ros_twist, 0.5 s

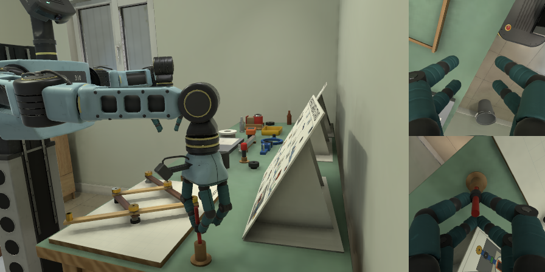R 627 -347 63, 0 0 -100, -71 71 0, 8, tips 19 -13 130, 19 11 130, -19 5 131, -19 -5 131. L 376 177 149, 0 -1 -100, -97 -25 0, 44, tips 18 30 131, 19 -30 131, -19 -30 131, -19 30 131. Base. Camera 743 -838 326, -22 96 -20, 98 21 -5

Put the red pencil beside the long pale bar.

right_twist: {linear: {x: 0.000, y: -0.001, z: 0.058}, angular: {x: 0.00, y: 0.00, z: 0.00}}
right_gripper: {position: 0.000}
right_thumb: {thumb_x: 0.000, thumb_y: 0.000, thumb_z: 0.000}
right_index: {index_x: 0.000, index_y: 0.000, index_z: 0.000}
right_middle: {middle_x: 0.000, middle_y: 0.000, middle_z: 0.000}
right_ring: {ring_x: 0.000, ring_y: 0.000, ring_z: 0.000}
left_twist: {linear: {x: 0.000, y: 0.000, z: 0.000}, angular: {x: 0.00, y: 0.00, z: 0.00}}
left_gripper: {position: 0.045}
left_thumb: {thumb_x: 0.000, thumb_y: 0.000, thumb_z: 0.000}
left_index: {index_x: 0.000, index_y: 0.000, index_z: 0.000}
left_middle: {middle_x: 0.000, middle_y: 0.000, middle_z: 0.000}
left_ring: {ring_x: 0.000, ring_y: 0.000, ring_z: 0.000}
cmd_vel: {linear: {x: 0.000, y: 0.000}, angular: {z: 0.000}}
